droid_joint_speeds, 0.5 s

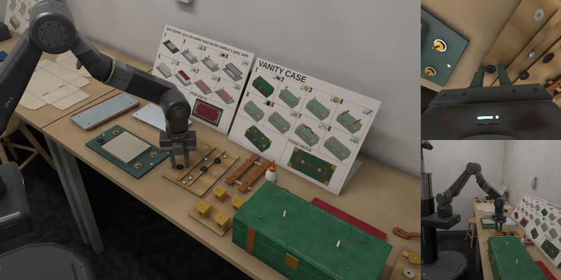R joints 8 55 70 0 54 107, 637 -149 20, 1 0 -100, 90 -43 1, 30. Torso joints 426. Base. Camera 312 -955 834, 37 68 -64, 88 -48 0

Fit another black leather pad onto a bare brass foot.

[0.00, -0.02, 0.00, 0.00, 0.03, 0.00, 0.82, 0.000, 0.000, 0.000, 0.000]
